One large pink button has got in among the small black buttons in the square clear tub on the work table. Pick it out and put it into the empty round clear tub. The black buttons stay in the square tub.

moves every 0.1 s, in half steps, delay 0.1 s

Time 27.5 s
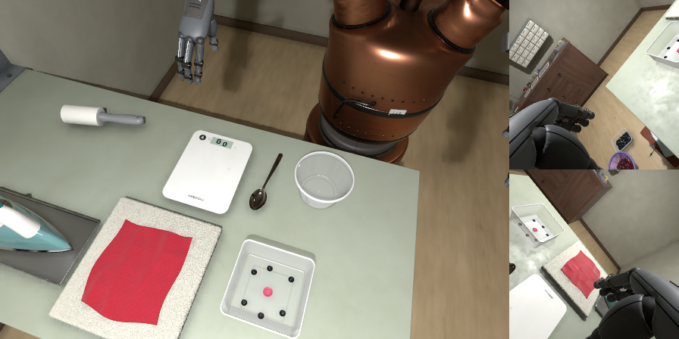C558 R476605375500600500467500406080t513490603i518589604m503590605r489590602e521521453 L597603317500600500533500594081t513510603i518411604m503411605r489410602e649520393

hold
R500504500 L500504500
R500516500e500516500 L500514500e500516500
R500530500e500532502 L500530500e500532502
R500544502e500542500 L500544500e500544500
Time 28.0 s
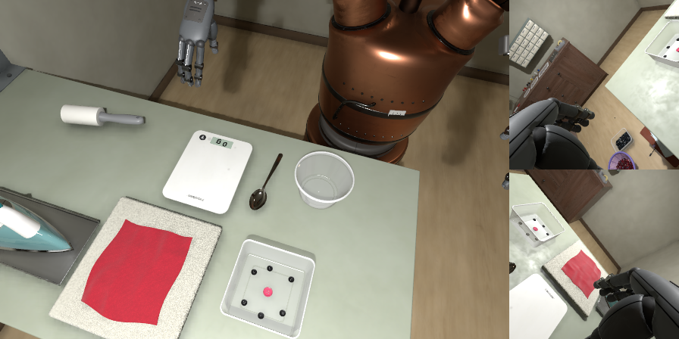C558 R476609375500600500467500406080t513490603i518589604m503590605r489590602e521524453 L597607317500600500533500594081t513510603i518411604m503411605r489410602e649523393

R500550502e498544498 L500552500e498544496
R502550500e498544496 L502552502e498544496
R500544500e498542498 L500544502e500542500
R500538500e500540500 L500538500e500540502
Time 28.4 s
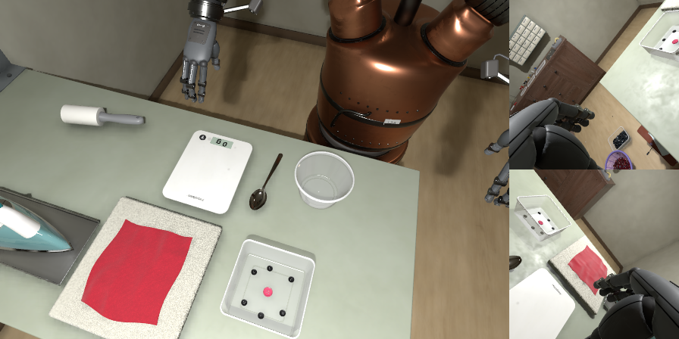C558 R476620375500600500467500406080t513490603i518589604m503590605r489590602e521534452 L597617317500600500533500594081t513510603i518411604m503411605r489410602e649533392

R500538500e500540500 L500538500e500540500
R500540500e500540500 L500540500e500540500
R500538500e500540500 L500538500e500540502
R500538500e500540502 L500538500e500540502
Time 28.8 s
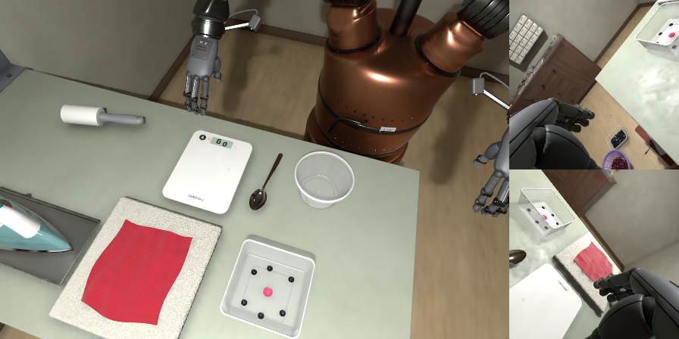C558 R476628375500600500467500406080t513490603i518589604m503590605r489590602e521542452 L597626317500600500533500594081t513510603i518411604m503411605r489410602e649541392

R500532500e502540504 L500530500e504540503
R500520500e504530503 L500520500e507532505
hold
hold
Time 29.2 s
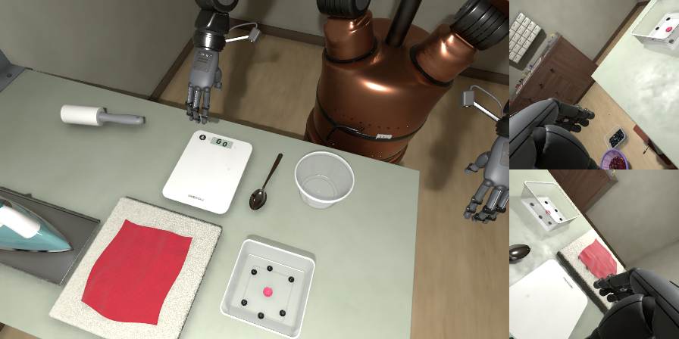C558 R476633375500600500467500406080t513490603i518589604m503590605r489590602e521548453 L597630317500600500533500594081t513510603i518411604m503411605r489410602e650548393

hold
R500502502
L500500502
hold
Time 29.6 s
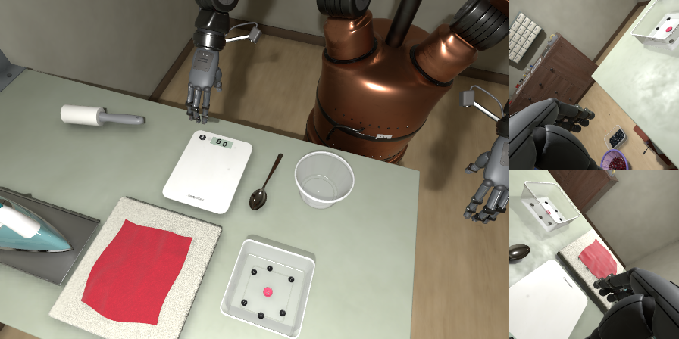C558 R476633375500600500467500406080t513490603i518589604m503590605r489590602e521548453 L597630317500600500533500594081t513510603i518411604m503411605r489410602e649547393

Ri498500500m500490501r500495501
Ri497500500m500463490r500472498
Ri496500500m501451469r501448478
Ri497500500m502463462r502454460
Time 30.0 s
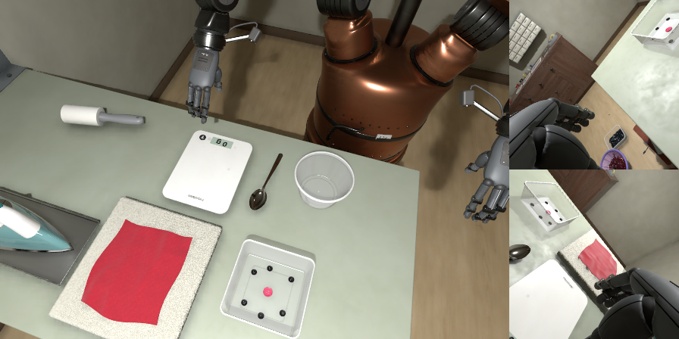C558 R476633375500600500467500406074t513490603i515589604m503563601r490571602e521548453 L597630317500600500533500594081t513510603i518411604m503411605r489410602e649547393

Rm501484471r501475459
Rr501494475
Rm500498494
Rm500499496r500500496
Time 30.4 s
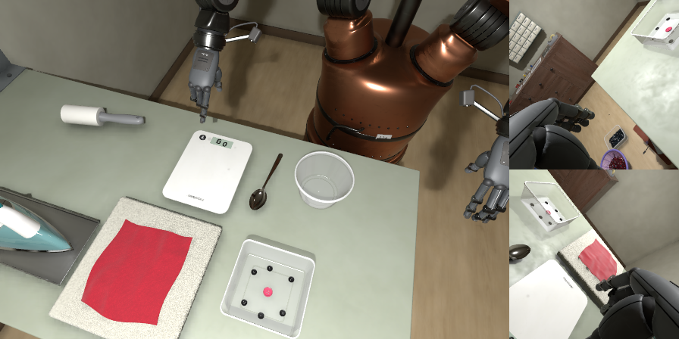C558 R476633375500600500467500406061t513490603i513589604m505537566r492534558e521548453 L597630317500600500533500594081t513510603i518411604m503411605r489410602e649547393

R500500498t500508501i499492501
R501500494t500511497i499489497
R503502490t500512494i500487491
R504504485500502500500t500512488i500488487
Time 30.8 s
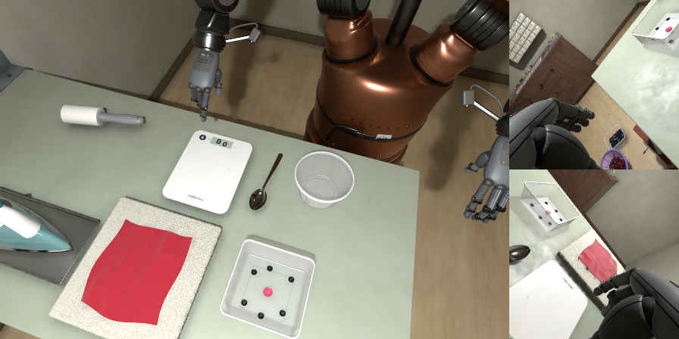C558 R476633374500600500467500406043t513501602i512576601m505536562r491534556e521548452 L597630317500600500533500594081t513510603i518411604m503411605r489410602e649547393

R507506477498502500500t500512489i501490490
R512508466498502500500t501512492i501490495
R513508460498504498500t500502499i500500499
R514508454t500510497i501490497m501500498r500500498
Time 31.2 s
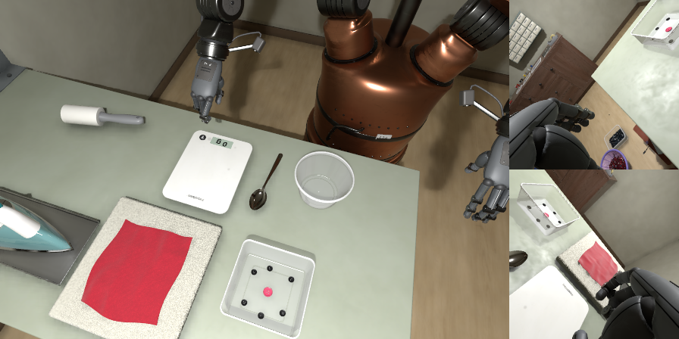C558 R478634369500600499466499406024t513513591i513565591m505536562r491534556e520549449 L597630317500600500533500594081t513510603i518411604m503411605r489410602e649547393

R516510448498504500500t500502499i500497499m501500500r500500499
R519512441498504500500t501511497i502490497m500500498r500500499
R523512439498504498500t500499500i499502501m500500501r500500501
R524510435496504499500t500502500i500497500m500501500
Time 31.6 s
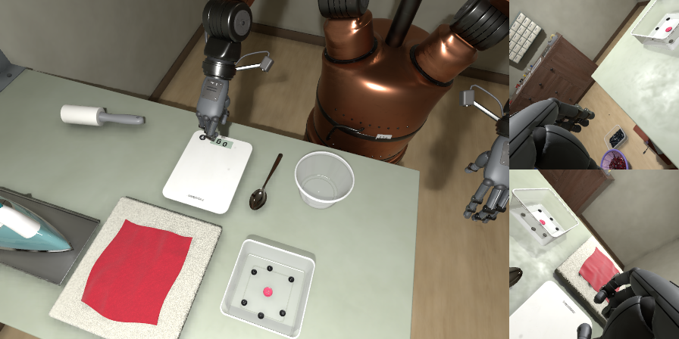C558 R482637355501600498463498407013t514521589i514558589m505536561r491534555e520552438 L597630317500600500533500594081t513510603i518411604m503411605r489410602e649547393

R526512430496506499500t500496501i499504502m500500501
R525514426498506498500
R525514422498506500500
R522514421496506500500
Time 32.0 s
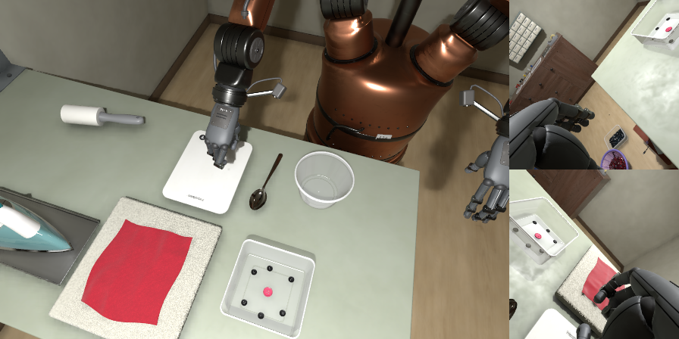C558 R487640341502600496459497409018t514518590i514561591m505536562r491534555e522555428 L597630317500600500533500594081t513510603i518411604m503411605r489410602e649547393

R524514420496506499500
R529516426496506499500
R531518428496506499500
R529520426496506499500
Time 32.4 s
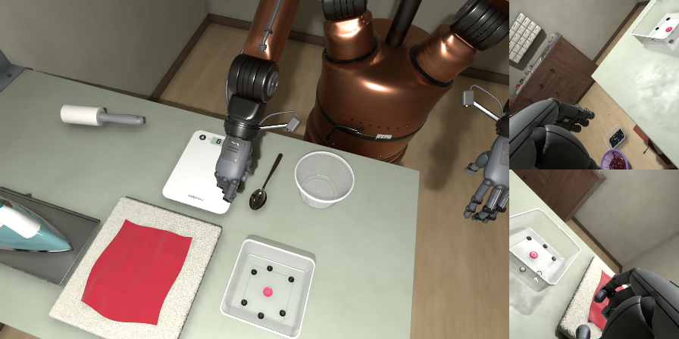C558 R493644323503600493455495411019t514517590i514561591m505536562r491534555e529563411 L597630317500600500533500594081t513510603i518411604m503411605r489410602e649547393

R529524424
R529528428498504500500
R530530432496506500500
R526532436496506499500
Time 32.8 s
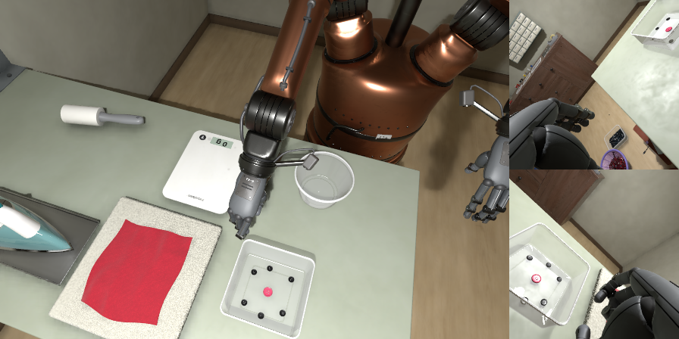C558 R499649307503600491451494413019t514517590i514561591m505536562r491534555e535573398 L597630317500600500533500594081t513510603i518411604m503411605r489410602e649547393

R523532441498504498500
R519534445498504500500
R518532449496504500500
R516528454
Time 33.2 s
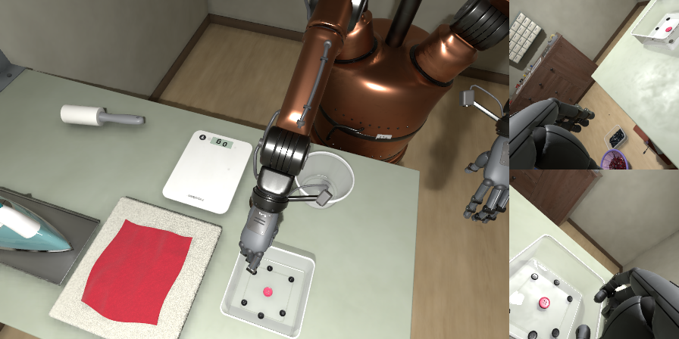C558 R504657294504599489449493415019t514517590i514561591m505536562r491534555e539586389 L597630317500600500533500594081t513510603i518411604m503411605r489410602e649547393

R511522462498502498500
R510516470
R509510479498502500500
R506508487
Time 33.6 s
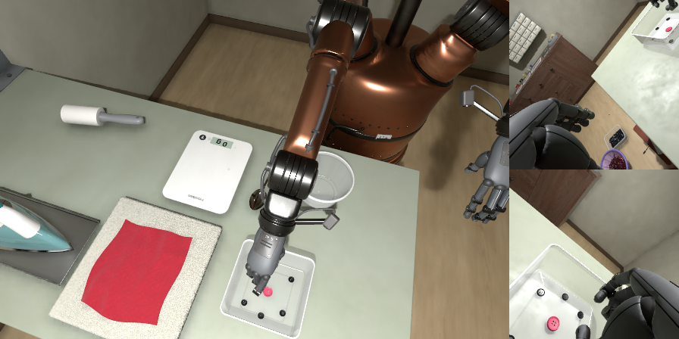C558 R506660288505599488448493415019t514517590i514561591m505536562r491534555e539594385 L597630317500600500533500594081t513510603i518411604m503411605r489410602e649547393

R503504494
R500502498
hold
hold
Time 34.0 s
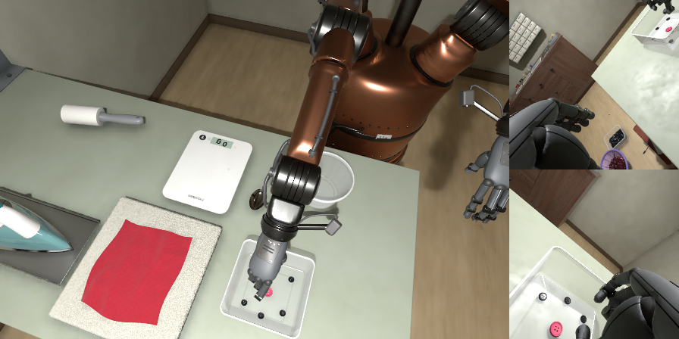C558 R506661286504599488447492415019t514517590i514561591m505536562r491534555e540597384 L597630317500600500533500594081t513510603i518411604m503411605r489410602e649547393

hold
R500500500
R500502498
R500506498
R498508500
R498510500502500500500
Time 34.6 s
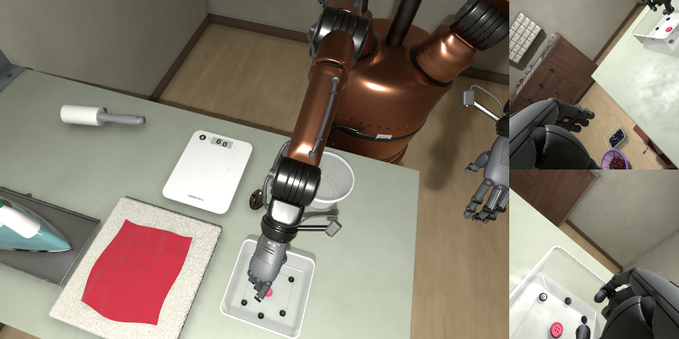C558 R506662286504599488447492415019t514517590i514561591m505536562r491534555e540598384 L597630317500600500533500594081t513510603i518411604m503411605r489410602e649547393

R498512500
R500512500
R500510500
R500510500
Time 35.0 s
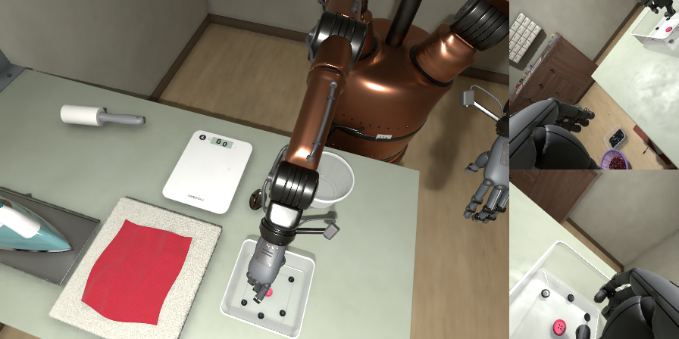C558 R506665286504599489447493415019t514517590i514561591m505536562r491534555e540600383 L597630317500600500533500594081t513510603i518411604m503411605r489410602e649547393

R500510500502500500500
R500510500
R502510500
R502512500
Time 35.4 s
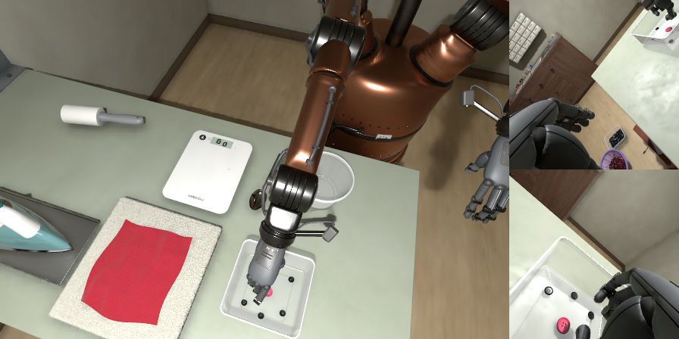C558 R506667286504599490447494415019t514517590i514561591m505536562r491534555e539603383 L597630317500600500533500594081t513510603i518411604m503411605r489410602e649547393

R500512500
R498510500502500500500
R498510500
R500512500
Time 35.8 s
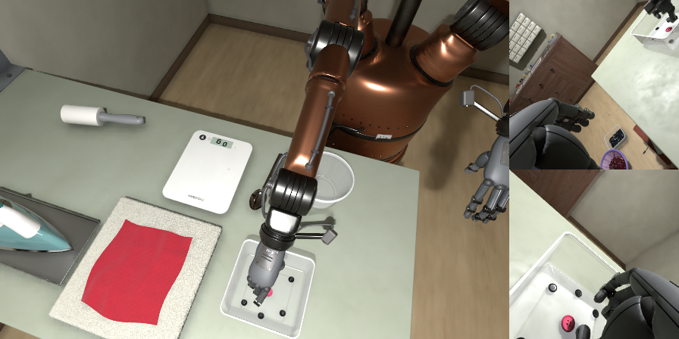C558 R506670286504599491447494415019t514517590i514561591m505536562r491534555e539606383 L597630317500600500533500594081t513510603i518411604m503411605r489410602e649547393

R500512500
R500510500
R500510500502500500500
R502510500
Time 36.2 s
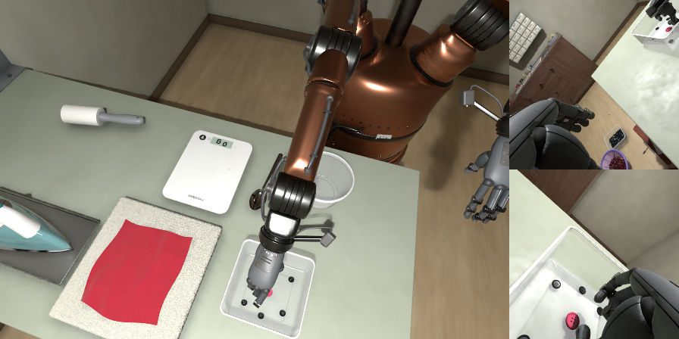C558 R506672286505599491447495415019t514517590i514561591m505536562r491534555e539607382 L597630317500600500533500594081t513510603i518411604m503411605r489410602e649547393

R502512500
R500510500
R498510500
R498508500502500500500
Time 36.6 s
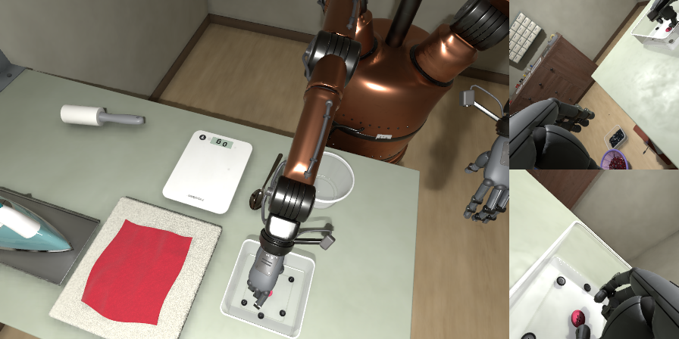C558 R506675286505600492447495415019t514517590i514561591m505536562r491534555e539610382 L597630317500600500533500594081t513510603i518411604m503411605r489410602e649547393

R500510500
R500510500
R500510500
R500508500
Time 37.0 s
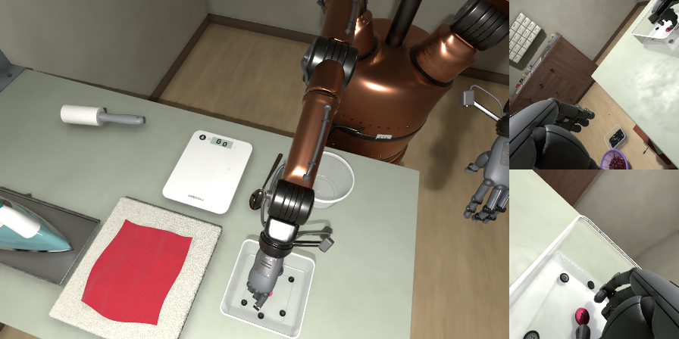C558 R506677286505600493447496415019t514517590i514561591m505536562r491534555e538613382 L597630317500600500533500594081t513510603i518411604m503411605r489410602e649547393

R500506500
hold
R500500500
hold
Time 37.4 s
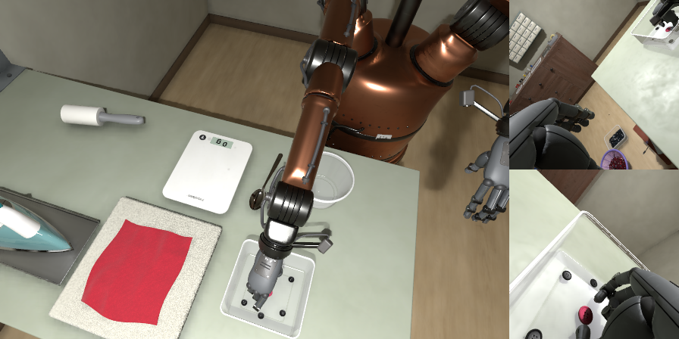C558 R506678286505600493447496415019t514517590i514561591m505536562r491534555e538614382 L597630317500600500533500594081t513510603i518411604m503411605r489410602e649547393

R500500502
hold
hold
hold
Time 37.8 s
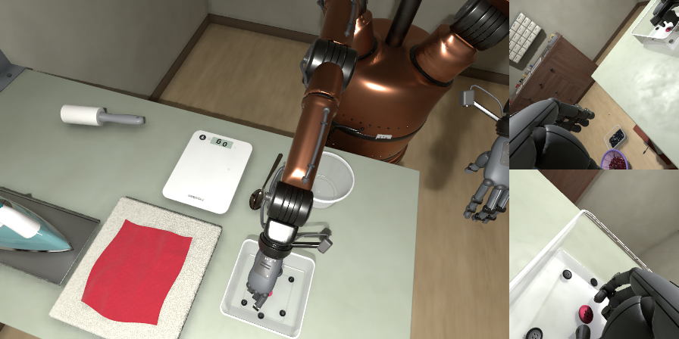C558 R506679286505600493447496415019t514517590i514561591m505536562r491534555e538614382 L597630317500600500533500594081t513510603i518411604m503411605r489410602e649547393

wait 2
R498500500
R498502498
R500504500
hold
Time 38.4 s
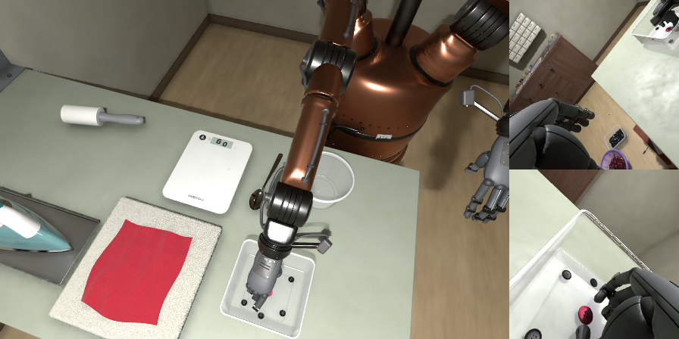C558 R506679285505600493447496415019t514517590i514561591m505536562r491534555e538615382 L597630317500600500533500594081t513510603i518411604m503411605r489410602e649547393

R500500500
R500502500
hold
R500502500
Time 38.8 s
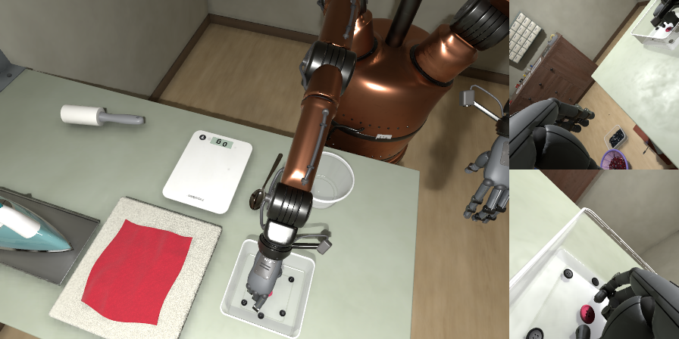C558 R506680286505600493447496415019t514517590i514561591m505536562r491534555e538615382 L597630317500600500533500594081t513510603i518411604m503411605r489410602e649547393

R500502500
hold
R500502502
R500504502
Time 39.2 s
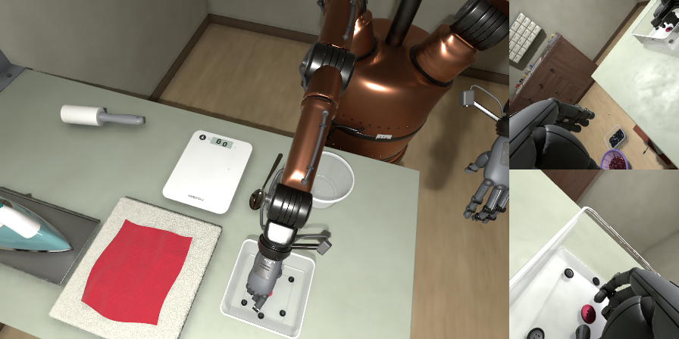C558 R506680285505600493447496415019t514517590i514561591m505536562r491534555e538616382 L597630317500600500533500594081t513510603i518411604m503411605r489410602e649547393

R500502500502498500500
R500502500
hold
hold
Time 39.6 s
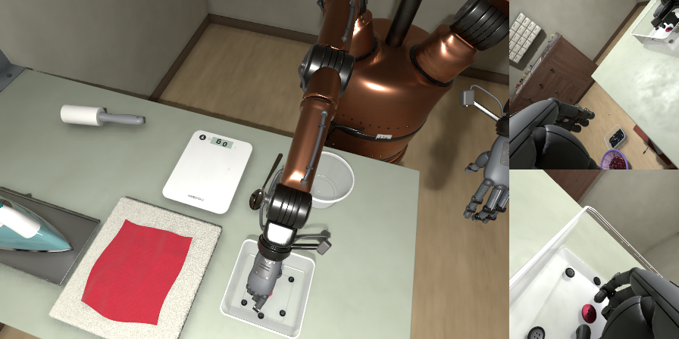C558 R506680286505600494448497415019t514517590i514561591m505536562r491534555e538617382 L597630317500600500533500594081t513510603i518411604m503411605r489410602e649547393

Rt501505500i501495500
hold
Ri500495500
Ri500495500
Ri500495500
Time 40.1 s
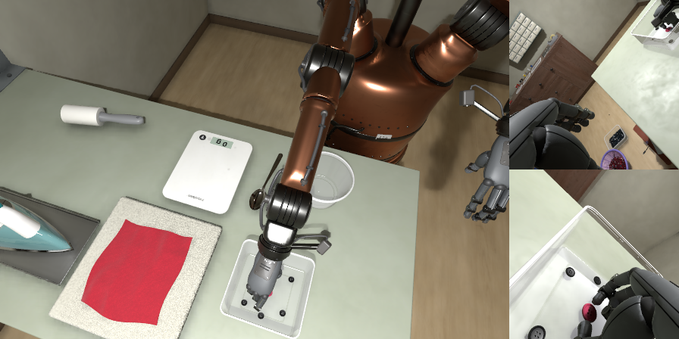C558 R506680286505600494448497415013t514521590i514557591m505536562r491534555e538617382 L597630317500600500533500594081t513510603i518411604m503411605r489410602e649547393

Rt500502500i501495500
R500502500t500503500i501495500
Rt500504500i501495500
Rt500501500i500499499
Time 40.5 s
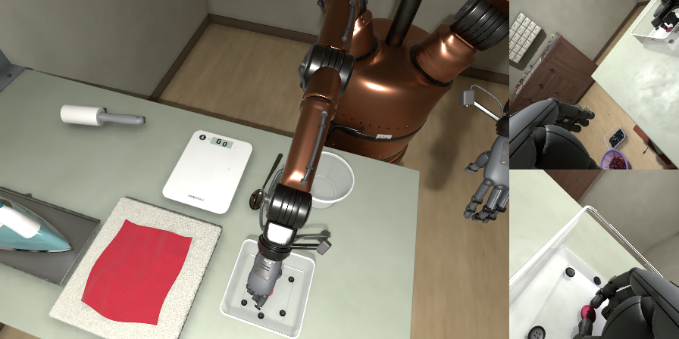C558 R506680286505600494448497415008t515523590i515551592m505536562r491534555e538617382 L597630317500600500533500594081t513510603i518411604m503411605r489410602e649547393

Rt500503499i500497498m500500498r500500498
Rm500500497
Rt500504499i501495498r500500497
Rm500500497
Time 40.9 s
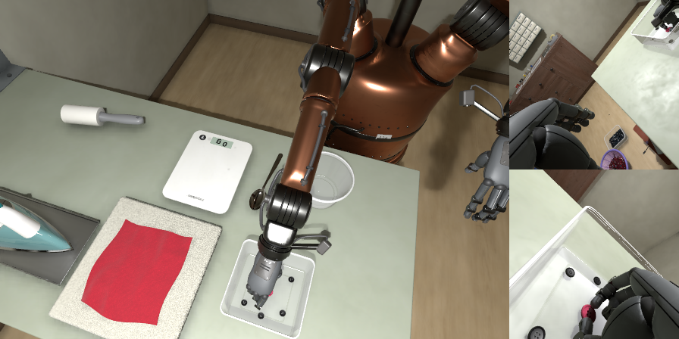C558 R506680286505600494448497415007t515524590i515552592m505536560r491534554e538617382 L597630317500600500533500594081t513510603i518411604m503411605r489410602e649547393

hold
Rm500500497r500500498
R500502500
hold
Rm500501498r500501498
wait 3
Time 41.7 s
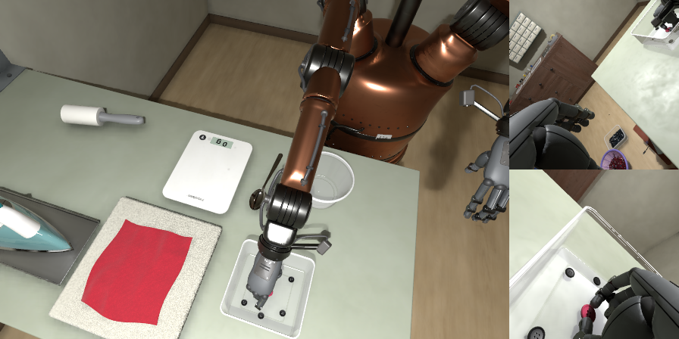C558 R506680285505600493448497415008t515524590i515552592m505537554r491535549e538617382 L597630317500600500533500594081t513510603i518411604m503411605r489410602e649547393

hold
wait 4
R500498502
R498492502
R498486502
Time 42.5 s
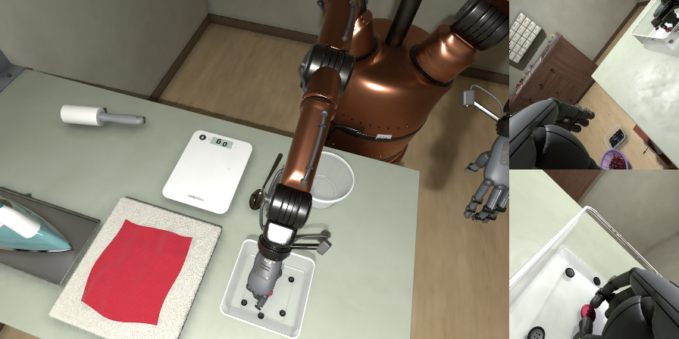C558 R506680286505600494448497415007t515524590i515552592m505537554r491535549e538616382 L597630317500600500533500594081t513510603i518411604m503411605r489410602e649547393

R498482500
R500478500
R500478500
R500480498
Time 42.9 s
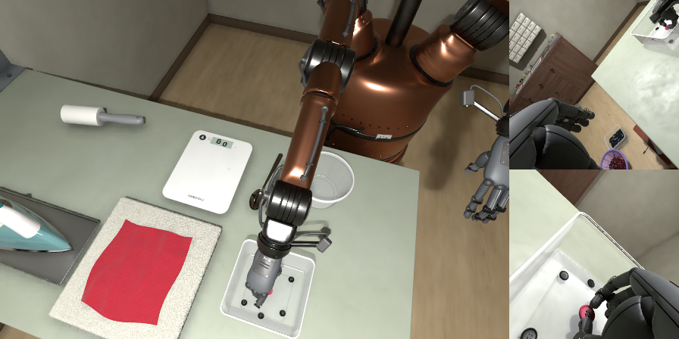C558 R505676286505600494448497415007t515524591i515551592m505537554r491535549e538613382 L597630317500600500533500594081t513510603i518411604m503411605r489410602e649547393

R498482498
R498482500
R500480500
R502478500
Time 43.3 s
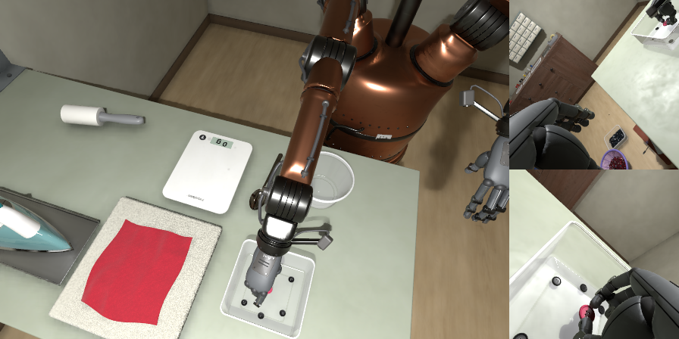C558 R505672286505600494448497415007t515524591i515551592m505537554r491535549e538611382 L597630317500600500533500594081t513510603i518411604m503411605r489410602e649547393

R502480502
R502480502
R500480502
R500480500
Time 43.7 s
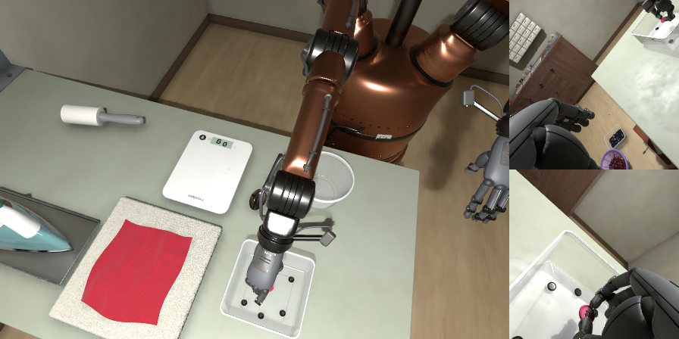C558 R505668286505600493448497415007t515524591i515551592m505537554r491535549e538608383 L597630317500600500533500594081t513510603i518411604m503411605r489410602e649547393

R500482500
R502480502
R502480502
R502480502
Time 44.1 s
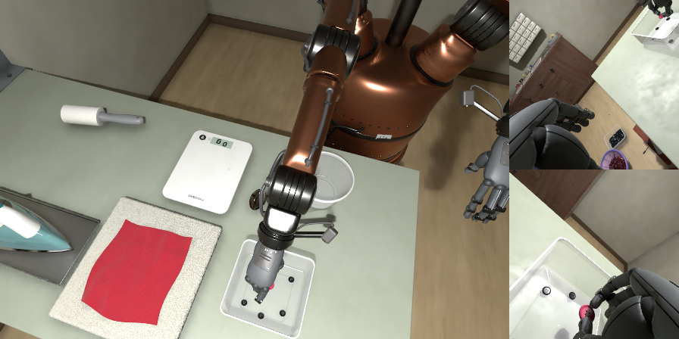C558 R505664286505600493448497415007t515524591i515551592m505537554r491535549e538605383 L597630317500600500533500594081t513510603i518411604m503411605r489410602e649547393

R502482504
R503480506
R501480506
R503482506
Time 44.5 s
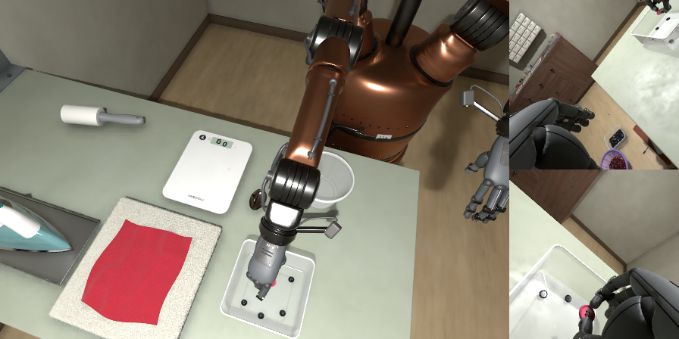C558 R506660287505600494448497415007t515524591i515551592m505537554r491535549e539601384 L597630317500600500533500594081t513510603i518411604m503411605r489410602e649547393

R503482508
R503480510
R503480510
R503480508
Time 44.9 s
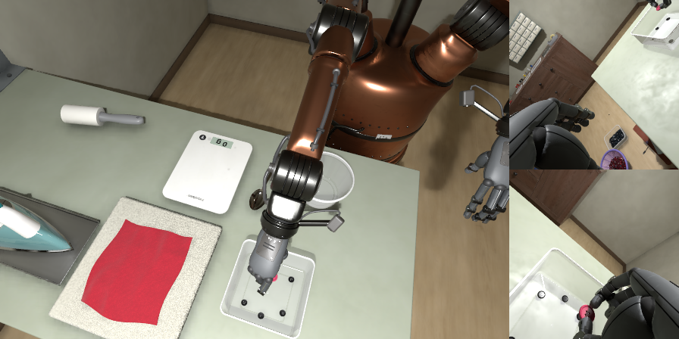C558 R506657288505600493448497415007t515524591i515551592m505537554r491535549e539596385 L597630317500600500533500594081t513510603i518411604m503411605r489410602e649547393

R501480508
R501488506
hold
hold
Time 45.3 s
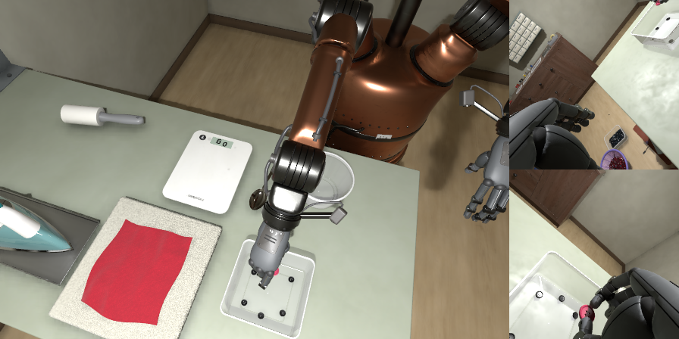C558 R507653289505600494448497415007t515524591i515551592m505537554r491535549e540592386 L597630317500600500533500594081t513510603i518411604m503411605r489410602e649547393

R500500502t501504498i500496499r500501499
R503500506
R503498510
R506498513
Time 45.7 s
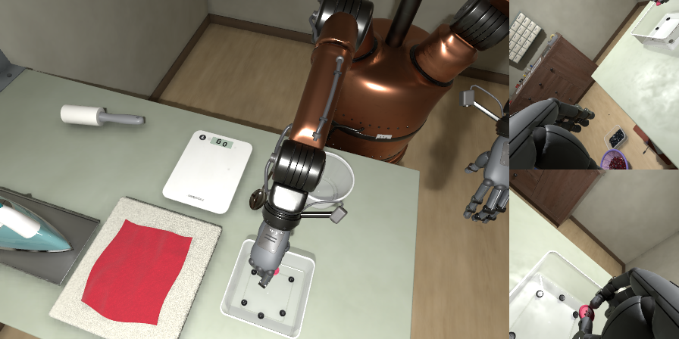C558 R507653290505600494448497415007t515525590i515552592m505537554r491536548e540590386 L597630317500600500533500594081t513510603i518411604m503411605r489410602e649547393

R508496517
R511496521
R513496525
R518496528
